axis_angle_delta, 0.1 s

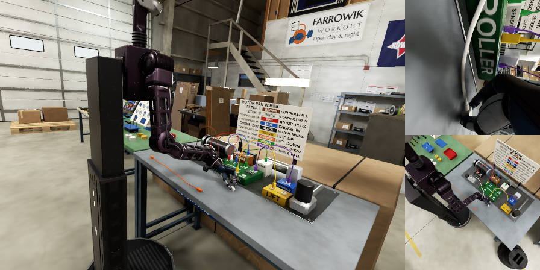R 352 -384 12, -26 -71 -65, 94 -34 0, 2, tips 13 29 104, 13 51 105, 5 37 61, -8 34 55, -18 33 49. Base. Camera -320 -919 463, 63 74 -24, 77 -63 8

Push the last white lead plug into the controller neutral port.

position: 0.0 0.0 0.0; gripper: 0.0; thumb: 0.1 1.3 -0.5; index: 0.2 -1.2 -0.5; middle: 0.0 0.0 -0.3; ring: 0.0 0.0 -0.3; little: 0.1 0.0 -0.2
base: 0.0 0.0 0.0
